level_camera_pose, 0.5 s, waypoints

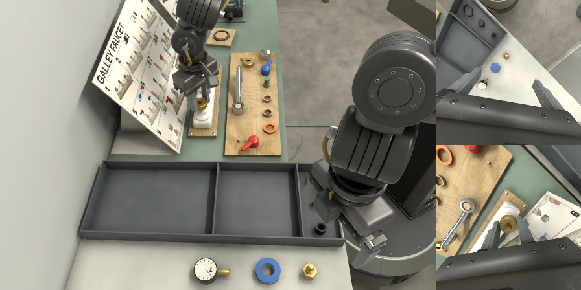R -93 667 675, 0 100 0, -71 0 -71, 35. L 147 522 241, 0 100 0, 43 0 -90, 110. Camera 761, -5 78 62, 100 7 0
R477667419500600500429500429035 L537631310500600500543500410110

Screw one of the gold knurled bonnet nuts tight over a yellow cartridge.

R477668419500600500429500429028
